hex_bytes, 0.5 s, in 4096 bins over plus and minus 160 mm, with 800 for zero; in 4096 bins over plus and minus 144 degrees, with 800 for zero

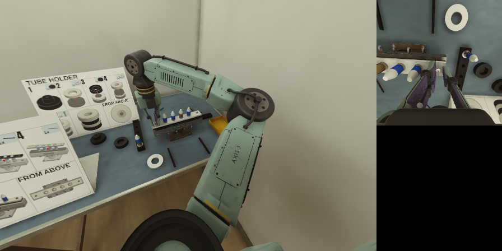R -155 374 431, 1 100 0, -89 0 -45, 15. Base. Head -16 43. Camera 494, 0 68 73, 100 0 0

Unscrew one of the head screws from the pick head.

7EC7EE7FF7FC7FFB81DEB800800800800800
